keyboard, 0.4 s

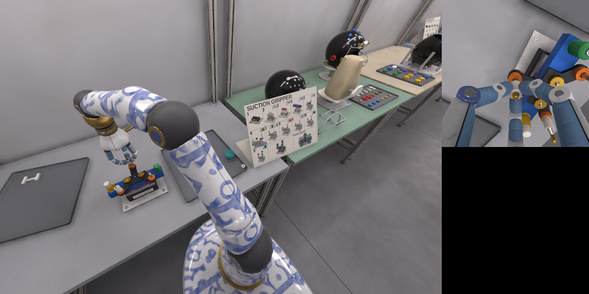R -367 506 407, 0 100 0, 42 0 -91, 10, tips 0 -12 145, 11 7 145, -12 7 145. Base. Head -30 47. Camera 657, 0 73 68, 100 0 0

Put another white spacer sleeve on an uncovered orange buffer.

> f3 x10 thumb 0 -1 1 middle -1 0 1
